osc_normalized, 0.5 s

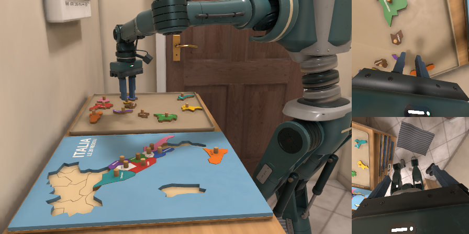R 331 -120 331, 0 0 -100, 0 -100 0, 110. L 368 515 89, 0 0 -100, -27 96 0, 27. Base. Camera -607 1014 375, 77 -55 -32, -59 -81 0

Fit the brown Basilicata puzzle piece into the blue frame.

[0.000, 0.000, 0.000, 0.000, 0.000, 0.000, -1.00, 0.346, -0.215, -0.043, -0.003, 0.007, -0.515, 0.51, 0.000, 0.000, 0.000]
